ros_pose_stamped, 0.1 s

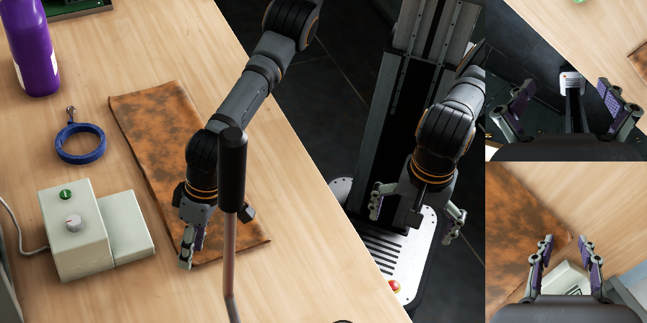R 688 -274 35, 26 -4 -96, 96 6 26, 46. L 600 83 204, 0 0 -100, 0 -100 0, 106. Camera 1313 58 1103, -61 -23 -75, -39 92 3
right_pose: {position: {x: 0.6880, y: -0.2738, z: 0.0353}, orientation: {x: 0.683, y: 0.718, z: 0.076, w: 0.111}}
right_gripper: {position: 0.0460}
left_pose: {position: {x: 0.5995, y: 0.0834, z: 0.2042}, orientation: {x: -1.000, y: 0.000, z: 0.001, w: 0.001}}
left_gripper: {position: 0.1060}

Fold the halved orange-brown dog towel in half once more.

right_pose: {position: {x: 0.6965, y: -0.2740, z: 0.0444}, orientation: {x: 0.682, y: 0.717, z: 0.082, w: 0.118}}
right_gripper: {position: 0.0496}
left_pose: {position: {x: 0.5996, y: 0.0834, z: 0.2042}, orientation: {x: -1.000, y: 0.000, z: 0.001, w: 0.001}}
